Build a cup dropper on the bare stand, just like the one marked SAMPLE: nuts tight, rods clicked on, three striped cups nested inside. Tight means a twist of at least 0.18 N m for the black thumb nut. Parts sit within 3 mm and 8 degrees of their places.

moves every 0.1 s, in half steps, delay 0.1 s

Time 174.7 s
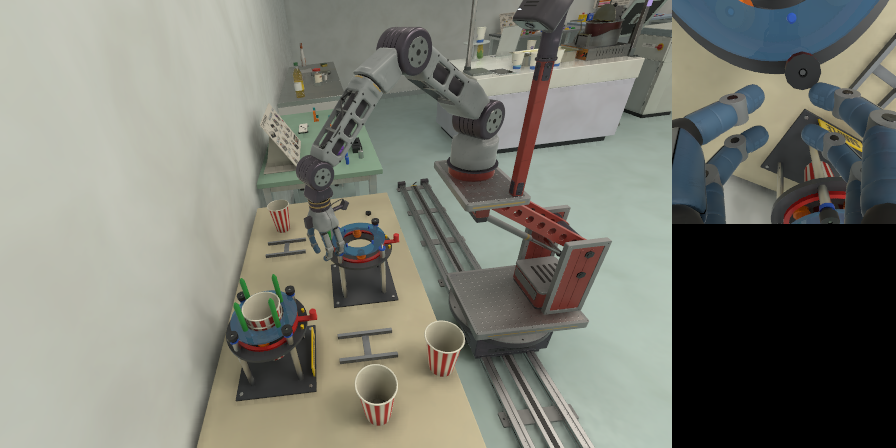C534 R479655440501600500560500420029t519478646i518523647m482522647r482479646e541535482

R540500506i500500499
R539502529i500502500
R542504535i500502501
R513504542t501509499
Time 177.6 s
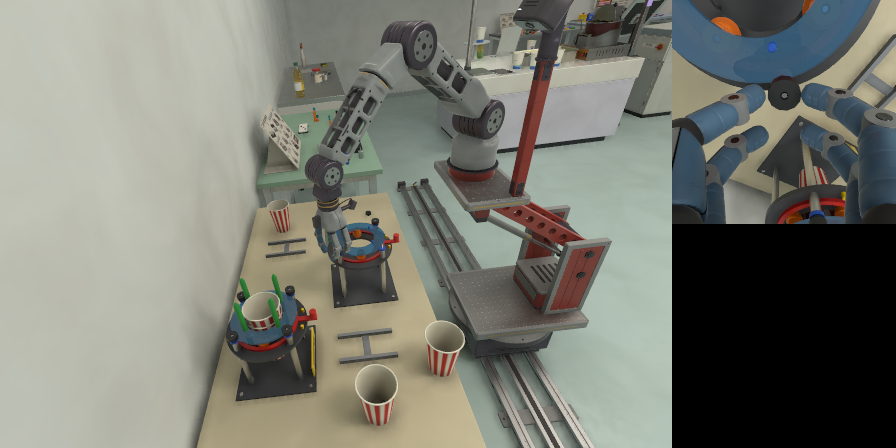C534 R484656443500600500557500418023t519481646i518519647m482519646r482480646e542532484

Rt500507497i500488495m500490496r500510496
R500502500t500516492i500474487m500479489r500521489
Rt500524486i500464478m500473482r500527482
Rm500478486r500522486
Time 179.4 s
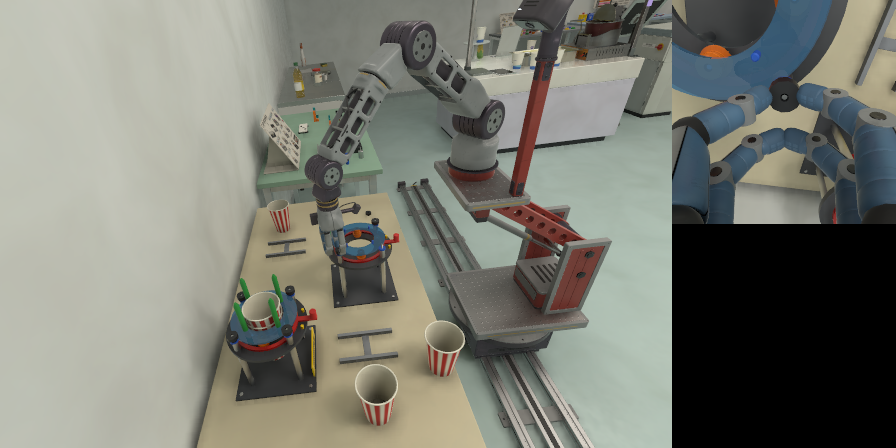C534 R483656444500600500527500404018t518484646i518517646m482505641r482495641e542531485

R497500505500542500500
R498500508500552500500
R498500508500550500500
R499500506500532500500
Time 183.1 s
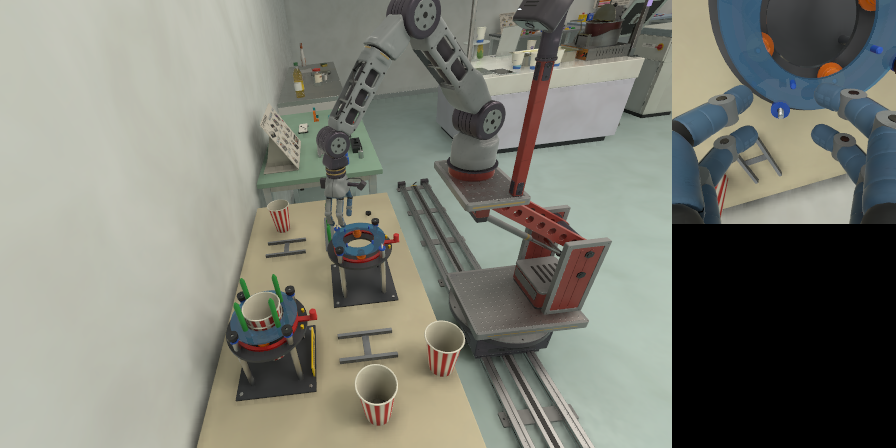C534 R491649481500600500468500405046t518469647i518531647m482531646r482469647e549514508

R526542622
R524556618
R525560617
R525562617
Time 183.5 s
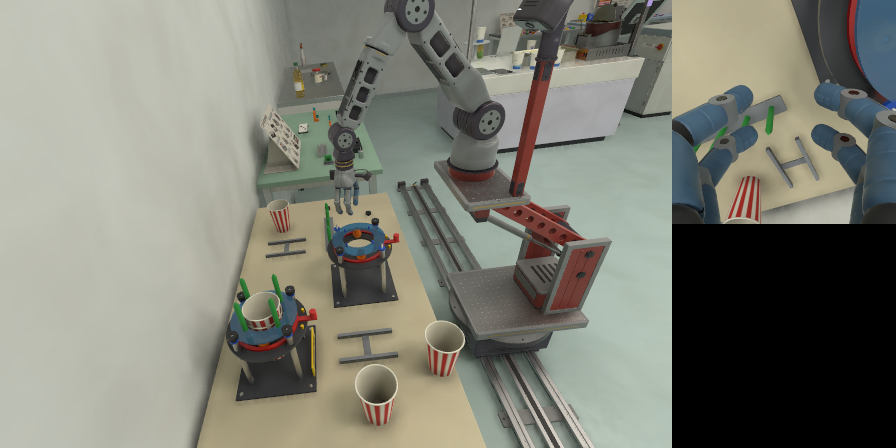C534 R497658506500600499468499405046t518469647i518531647m482531646r482469647e545515519

R527562616
R526562615
R526562615
R525560617
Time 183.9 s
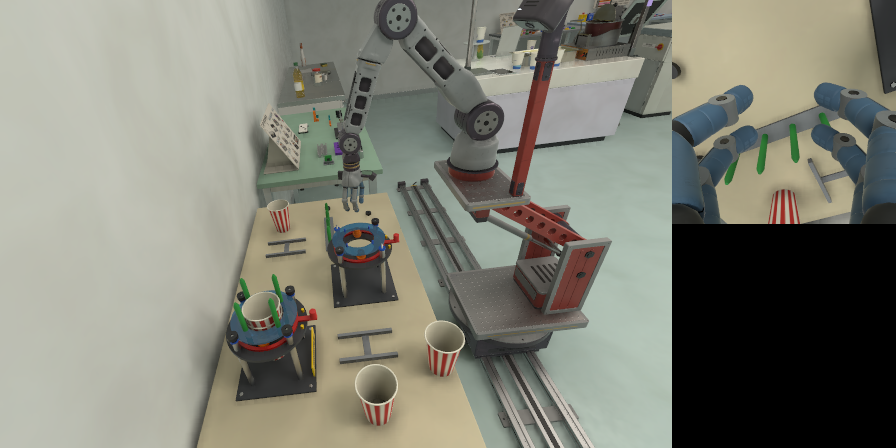C534 R503670530500600499468499405046t518469647i518531647m482531646r482469647e537521533

R526560618
R525562617
R525562612
R523554595
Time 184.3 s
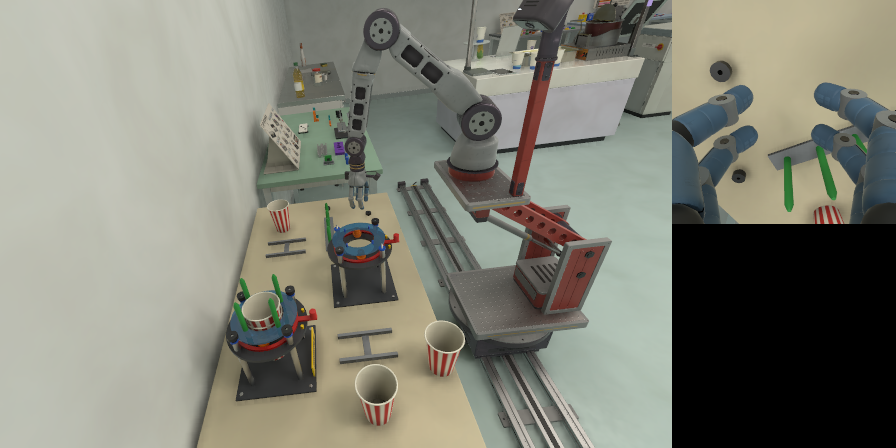C534 R508683554500600499468499405046t518469647i518531647m482531646r482469647e531530552

R517546573
R510538544
R504532521502500501500
R502518505
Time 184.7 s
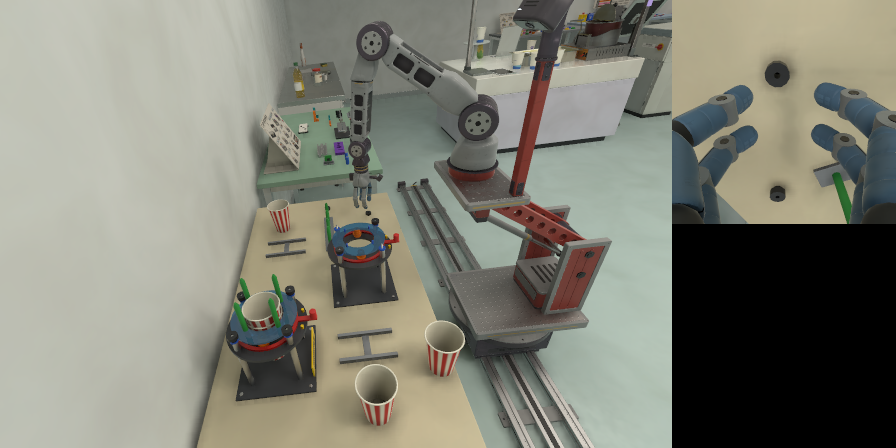C534 R512692567500600499468499405046t518469647i518531647m482531646r482469647e528537562

hold
hold
hold
R502526501500510500500t500502500i500498500m500498500r500502500
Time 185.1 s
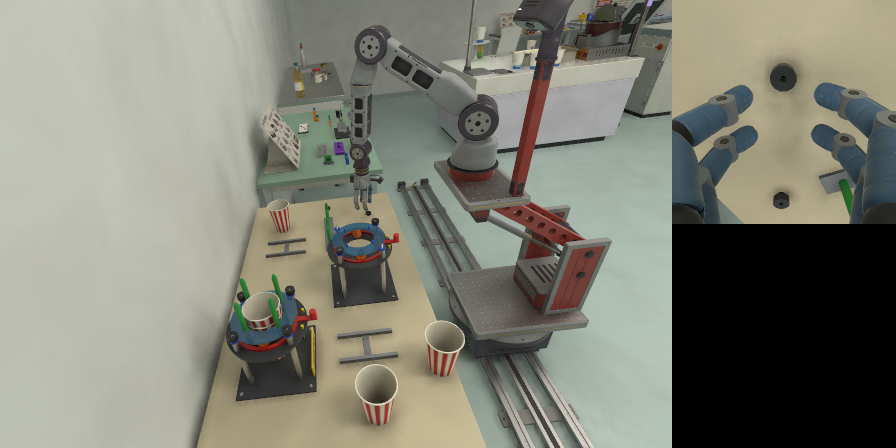C534 R512694568500600500468500405046t518469647i518531647m482531646r482469647e527538562

R503552504500520500500t500506500i500495500m500495500r500505500
R501558503500516500500t500509500i500491500m500492500r500509500
R500542500t500510500i500489500m500490500r500511500
R500524500t500511500i500489500m500489500r500511500
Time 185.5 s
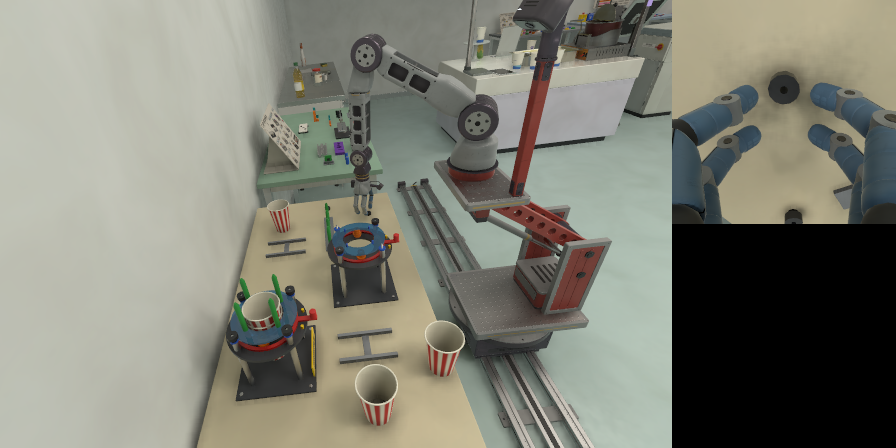C534 R512703568500600500459500409032t518477647i518525647m482525646r482475647e522547564

Rt500511500i500488500m500488500r500511500
Rt500501500i500499500m500495500r500505500
Rt500499499i500500499m500495500r500505500
Rt500509496i500489496m500493497r500507497
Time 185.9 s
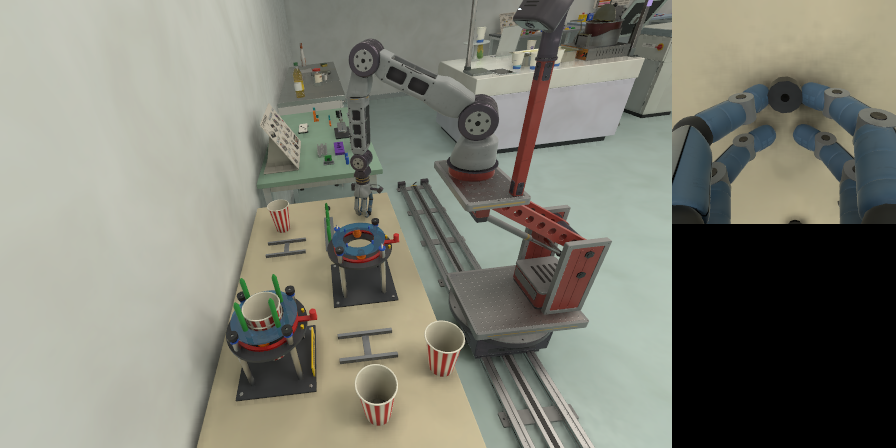C534 R512705568500600500459500409022t518482648i518520648m482514647r482486647e522548564

Rt500520493i500476491m500480491r500520491
Rt500527487i500464482m500471482r500530482
Rt500528485i500459477m500473482r500528481
R501498498t500527486i500460478m500475484r500525483
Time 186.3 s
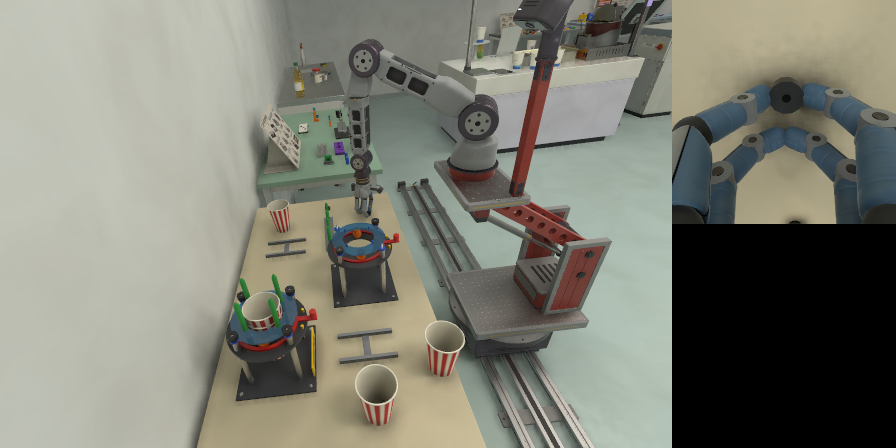C534 R512705568500600500459500409018t518486646i518519647m482505643r482495643e522548564

R498478495i500459477m500475484r500526483
R495454484500502500500m500474484
R482436451
R471430416500502500500
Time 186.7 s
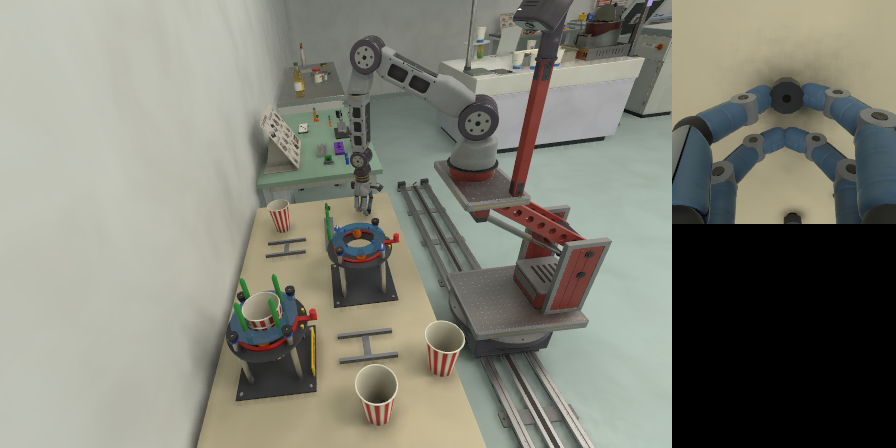C534 R511699566500600500458500409018t518486646i518519647m482505643r482495643e525540559

R465428394500502500500
R464428391500504500500
R463432390
R463432390498502499500
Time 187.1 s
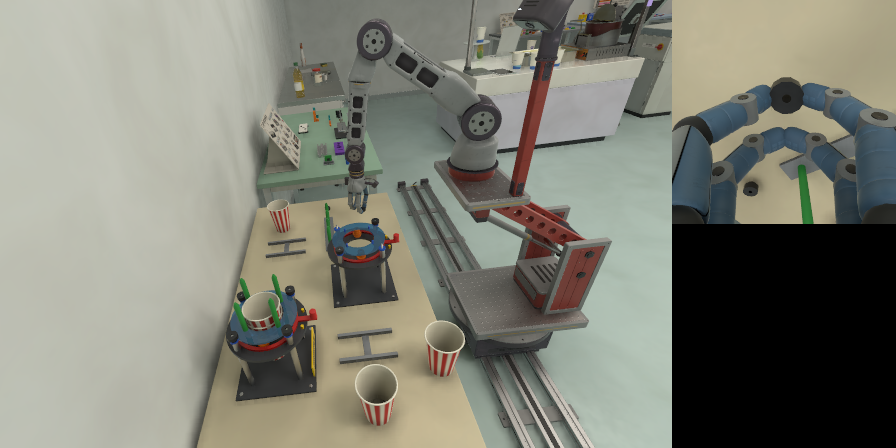C534 R504684545499600501457500410018t518486646i518519647m482505643r482495643e530528539

R463434390498502499500
R464432391498504499500
R464432391
R464432391498504499500
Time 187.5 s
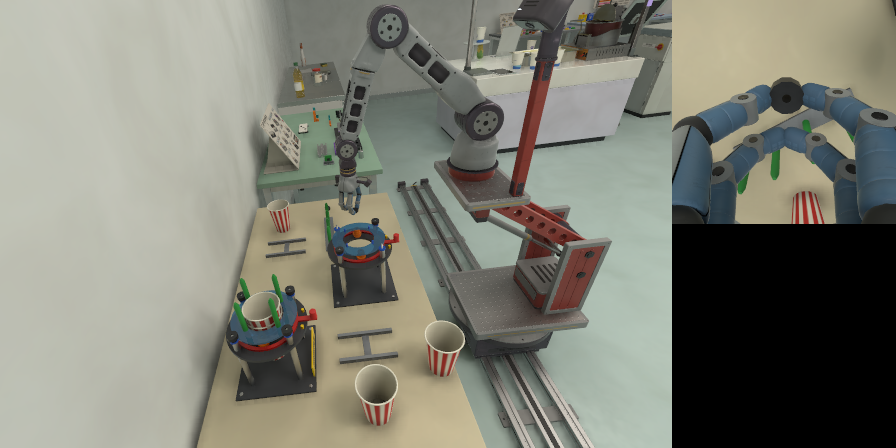C534 R496670522500600501455501411018t518486646i518519647m482505643r482495643e538521524

R463434390
R463434390
R464436388500502500500
R464440391499504502500
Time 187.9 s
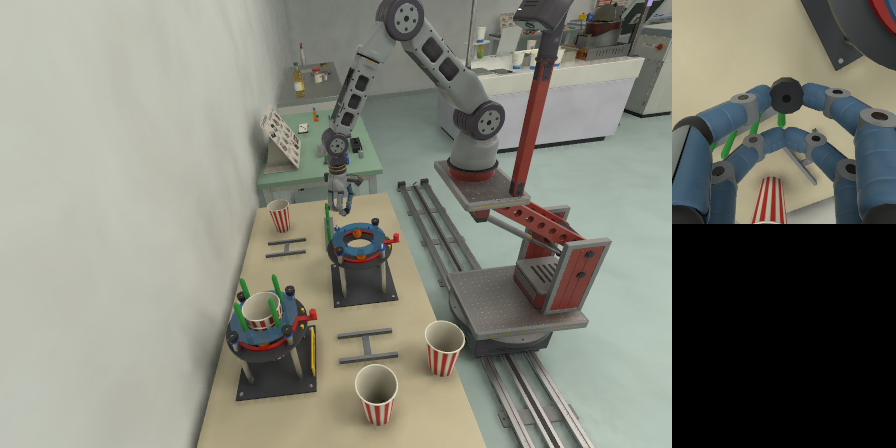C534 R488656499500600501453501412018t518486646i518519647m482505643r482495643e544518513

R469460403497504501500
R475484422
R483508452
R492520477500500500500
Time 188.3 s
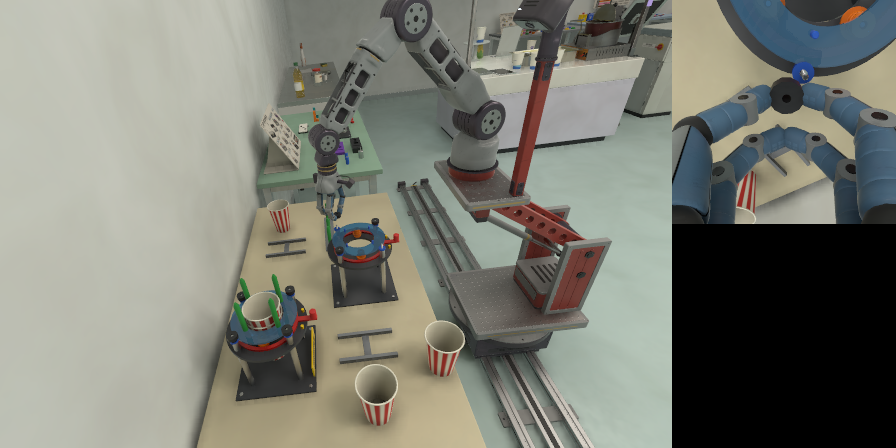C534 R481649481500600500451500413018t518486646i518519647m482505643r482495643e543520505

R496518495
hold
hold
hold
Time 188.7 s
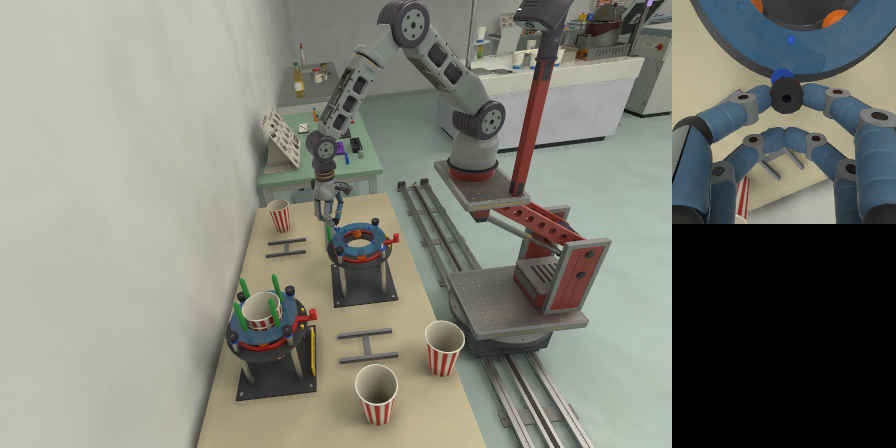C534 R481652479500600500451500413018t518486646i518519647m482505643r482495643e542521504

R502500501
R503504502
R506508501
R506510501
R503510502
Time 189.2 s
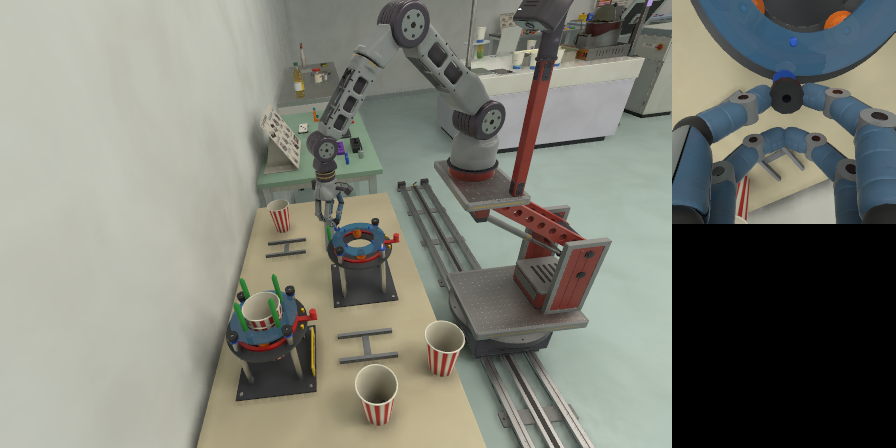C534 R482653480500600500451500413018t518486646i518519647m482505643r482495643e542521504

R500510500
R500512500
R500514500
R500514500
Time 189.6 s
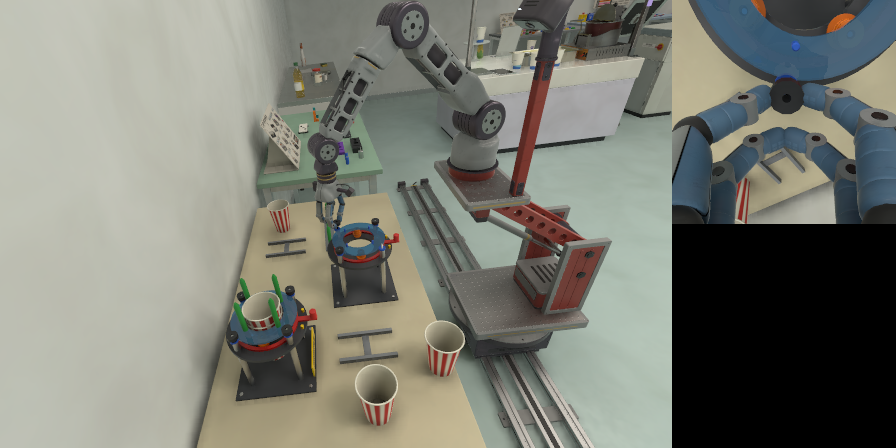C534 R482655480500600500451500413018t518486646i518519647m482505643r482495643e541523504

hold
hold
hold
R501498498t500523489i500464482m500478487r500522487
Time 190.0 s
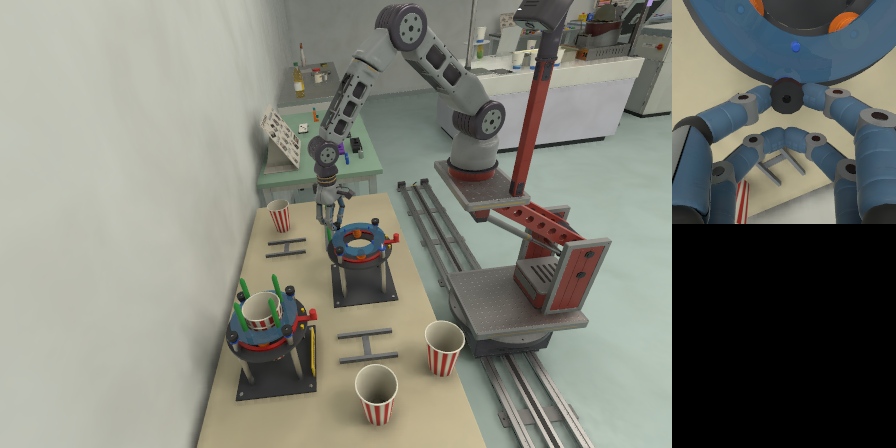C534 R482656480500600500451500413018t518486646i518519647m482505643r482495643e541523504

R501496498t500510496i500484494m500490495r500510495
R501496498t500500499i500500501m500499500r500501500
R503496499t500500499i500501500m500501500r500499500
R508498511t500500499
R510498524t500500499i500500499m500500499r500500499
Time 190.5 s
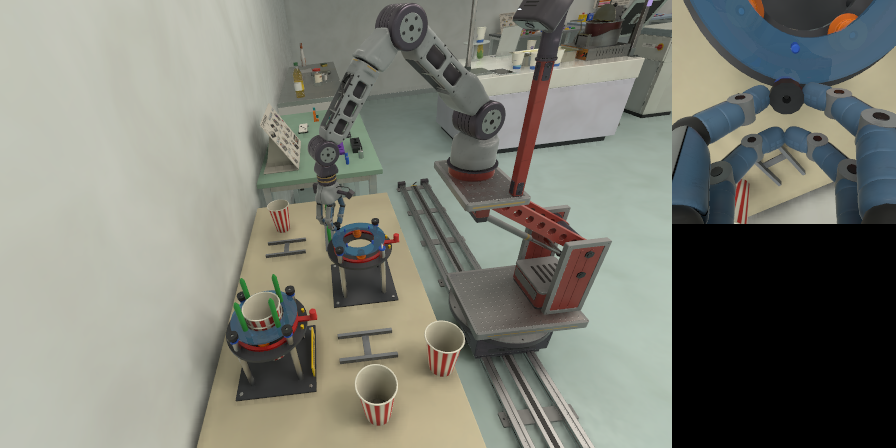C534 R482656480500600500451500413023t518484646i518523648m482507643r482493644e541522504

R492498530t500498500i500500499m500501499r500499499
R475500525t500494501i500498498m500508501r500492501
R463502493i500494497m500511502r500489502
R469500457i500494498m500511503r500489503
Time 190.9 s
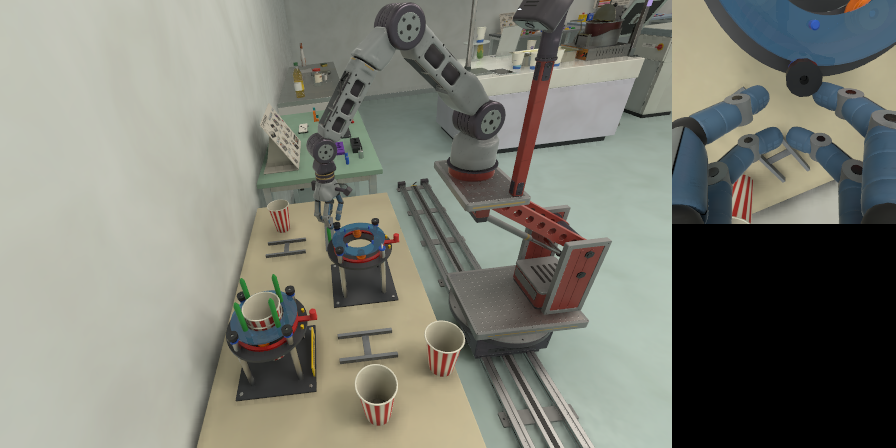C534 R478655483500600500451500413032t518479647i518527647m482513644r482487644e539524506

R495500451m500508502r500492502
R525500468t501499500m500505502
R541500475i500499501r500497501
R545502477t502505499i500498501
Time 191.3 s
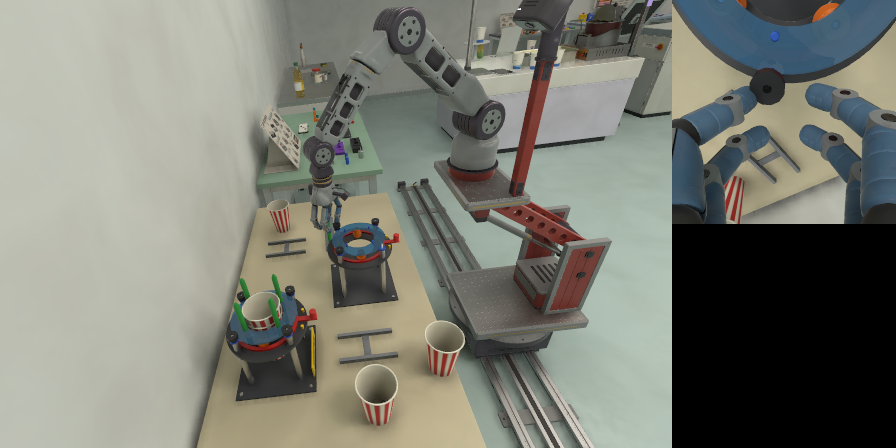C534 R481655476500600501452501412037t518471648i518524646m482521646r482479646e540524502

R542500507t501509498
R533500543t500507498
R505500549t500501500
R474500534
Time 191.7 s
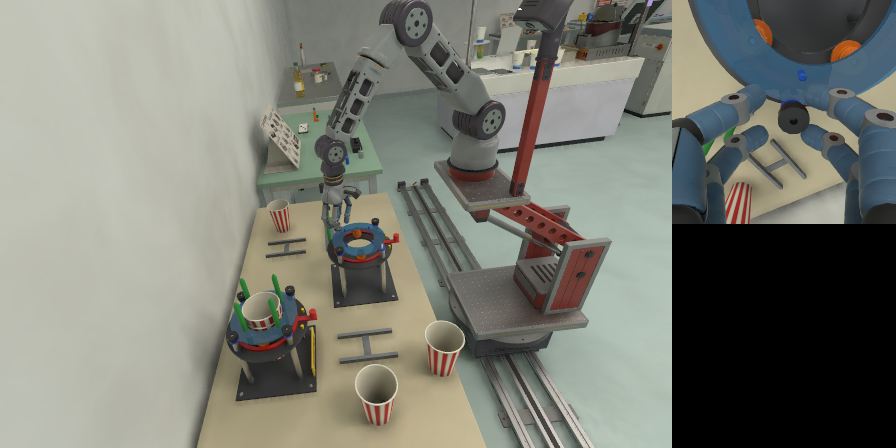C534 R487656481500600500451500413027t519480646i518523647m482522647r482479647e543520504

R457500524
R452500524500502500500t500499500i500493499
R458502493i500488497
R469500457i500488497
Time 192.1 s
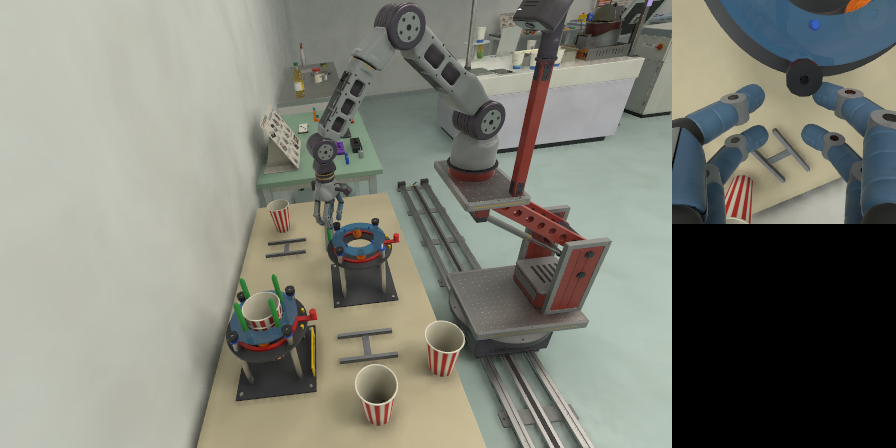C534 R478655483500600500451500413030t519478647i518524647m482522647r482479647e539524506

R495500451i500496499
R525500468i500501500
R541500475
R545500477t501506499i500502501
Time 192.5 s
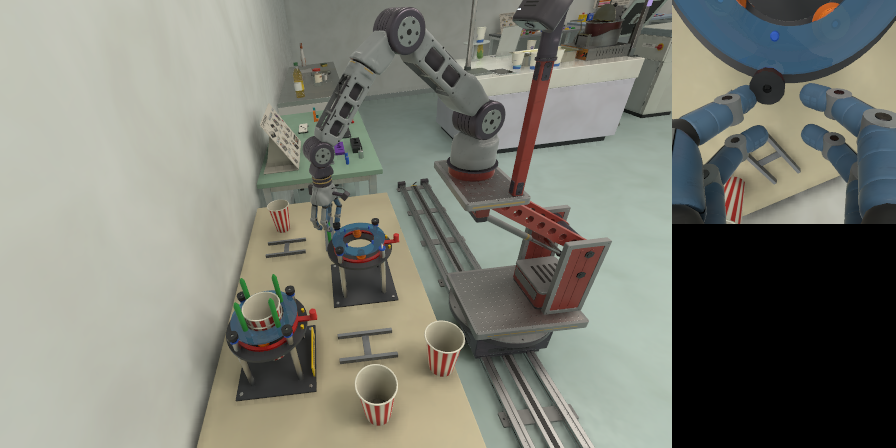C534 R481655476500600500451500413034t518471648i518521646m482522647r482479647e540524502

R542500507t501509498
R533500543t500507499
R505500549t500501500
R475500532t500499500
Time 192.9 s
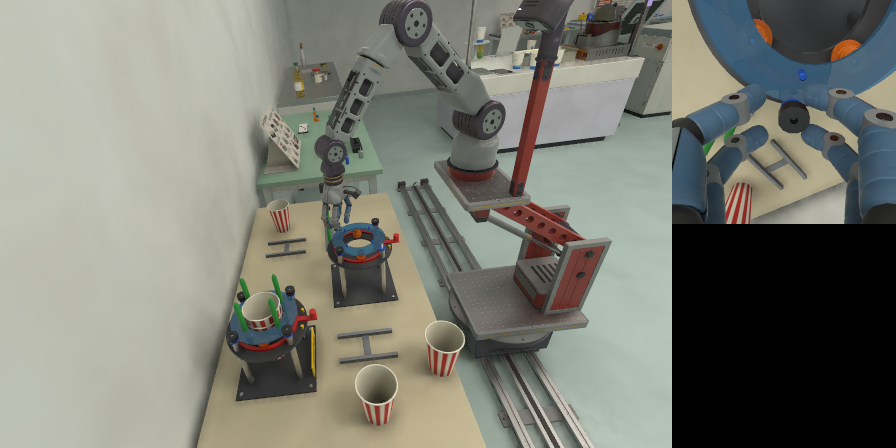C534 R487655481500600500451500413027t519480646i518523647m482522647r482479647e543520504

R458500522t500498500
R451500523
R458502493i500488497
R468500459i500489497
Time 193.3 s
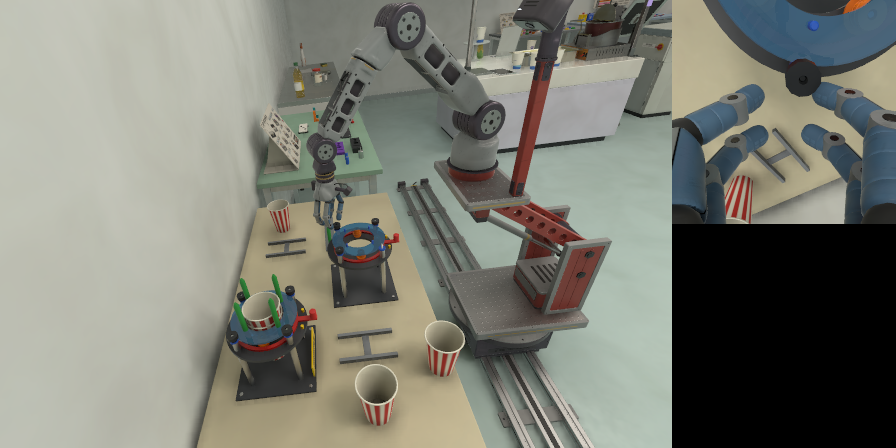C534 R478655483500600500451500413030t519478646i518524647m482522647r482479647e539524506

R496500454i500497499
R525500468i500501500
R541500475i500502501
R543502476t501506499
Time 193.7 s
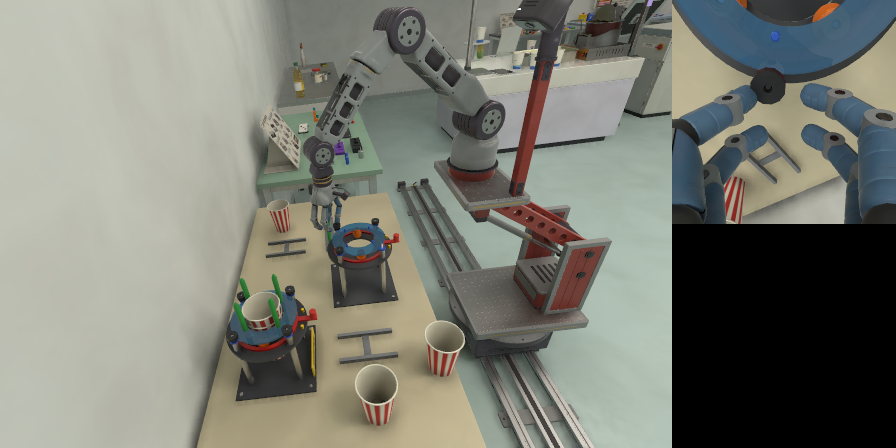C534 R481655476500600500451500413034t518471648i518521646m482522647r482479647e540524502

R542502507t501509499
R534500542t500507499
R505498549t500501500
R474500534t500499500
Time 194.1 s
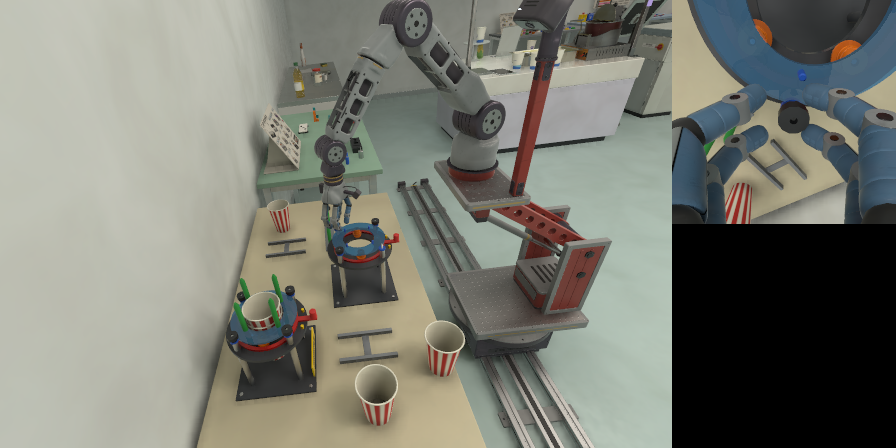C534 R487655481500600500451500413027t519480647i518523647m482522647r482479647e543520504

R459500525t500498500
R452502524i500493499
R458502493i500488498
R469500457i500488497
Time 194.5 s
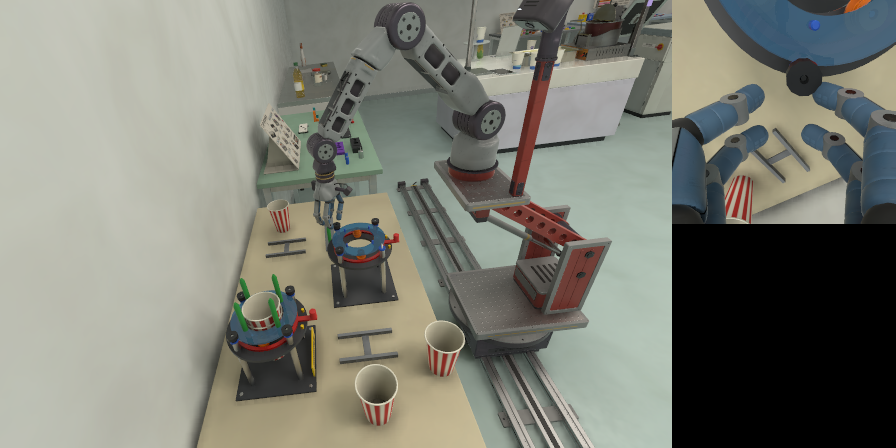C534 R478656483500600500451500413030t519478647i518524647m482522647r482479647e539524506

R495500451i500496499
R525500468i500501500
R541500475
R545500477t501506499
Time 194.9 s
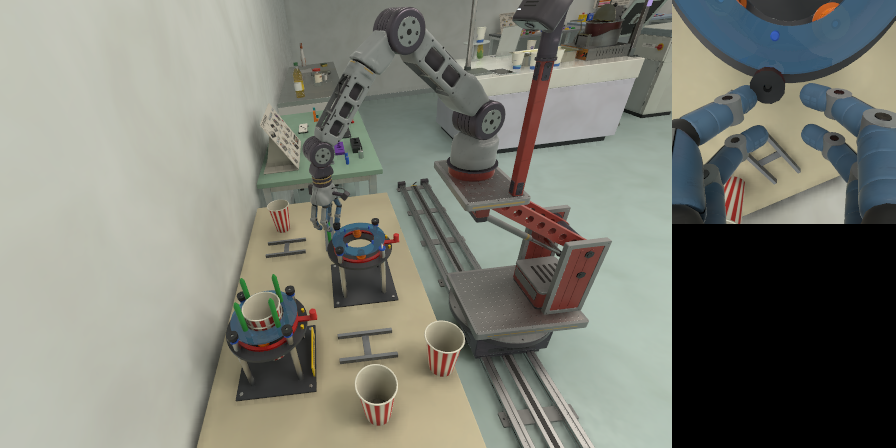C534 R481655476500600500451500413034t518471648i518521646m482522647r482479647e540524502

R542502507t501509498
R534500542t500507498
R503500548t500501500
R474500534t500499500
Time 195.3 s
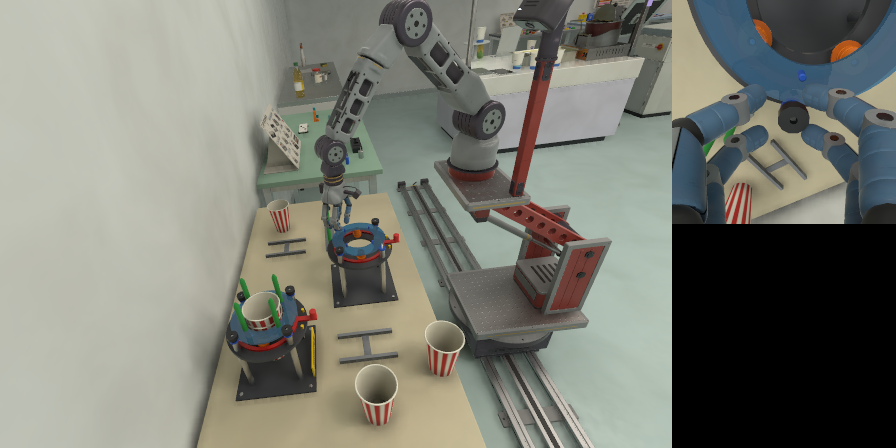C534 R487655481500600500451500413027t519480646i518522647m482522647r482479647e543520504

R459500525t500498501
R452500524i500493499
R458502493t500499500i500488498
R468502459i500488498
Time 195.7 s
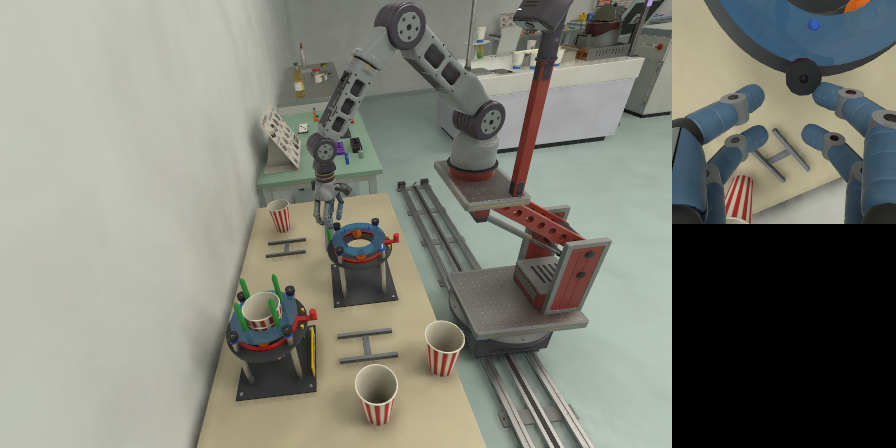C534 R478655483500600500451500413030t519478647i518524647m482522647r482479647e539524506

R495500451i500497499
R526500466i500501500
R543498476
R545500477t501506499
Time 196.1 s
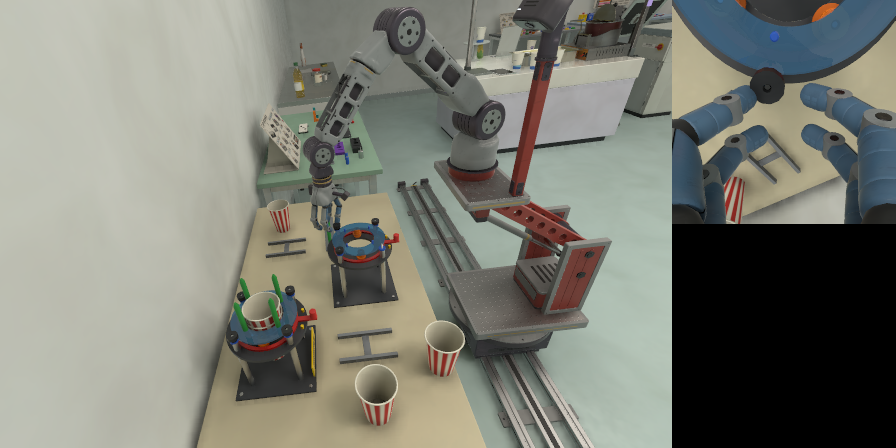C534 R481655476500600500451500413034t518471648i518521646m482522647r482479647e541524502

R540500506t501509499
R531502543t500506499
R505500549t500501500
R475500532t500499500
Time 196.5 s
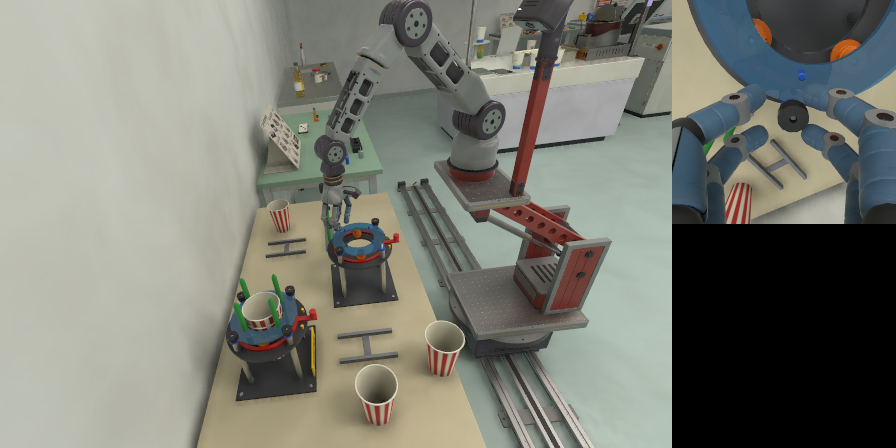C534 R487656481500600500451500413027t519480647i518523647m482522647r482479647e543520504

R459500525
R452500524t500499500i500494499
R458500493i500488498
R468500459i500488498
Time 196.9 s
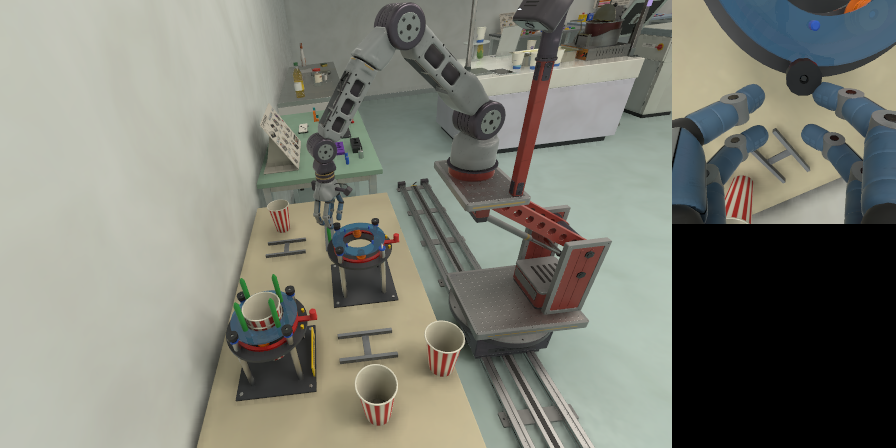C534 R478655483500600500451500413030t519478647i518524647m482522647r482479647e539524506

R494502453i500496499
R526500466i500501500
R541500475
R545500477t501506499
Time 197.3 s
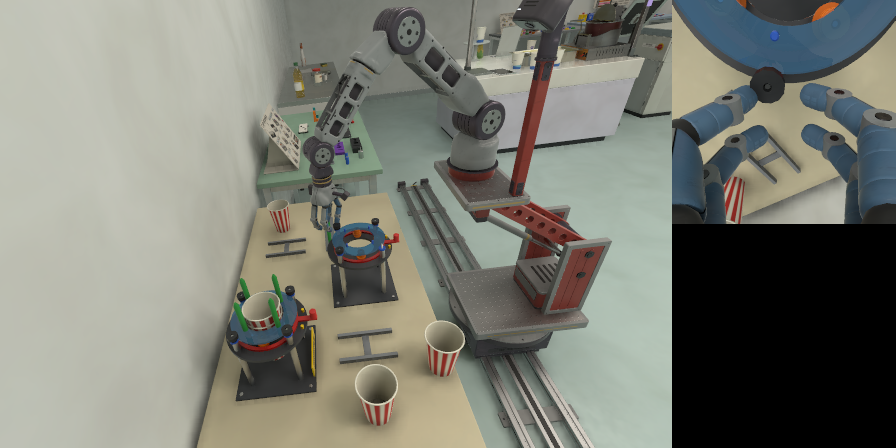C534 R481655476500600500451500413034t518471648i518521646m482522647r482479647e540524502

R542502507t501509498
R534500542t500507498
R503500548t500501500
R474500534t500499500
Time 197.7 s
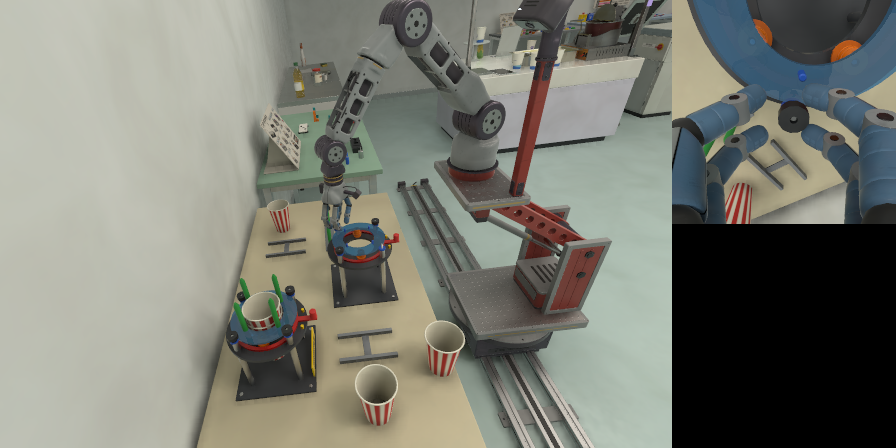C534 R487655481500600500451500413027t519480646i518522646m482522647r482479647e543520504

R459500525
R455500528t500499500i500493499
R473502519i500488498
R491500509i500488498
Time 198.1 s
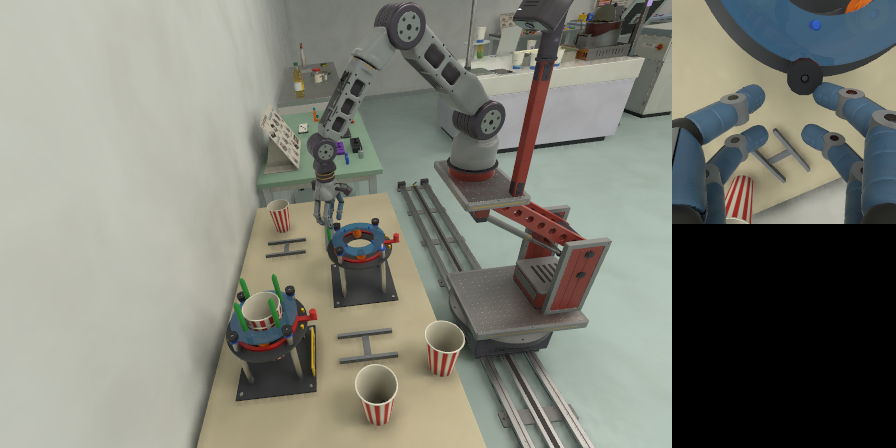C534 R480656485500600500451500413030t519479646i518525647m482522647r482479647e540523507

Ri500492498
hold
hold
Ri500498500
R493500484
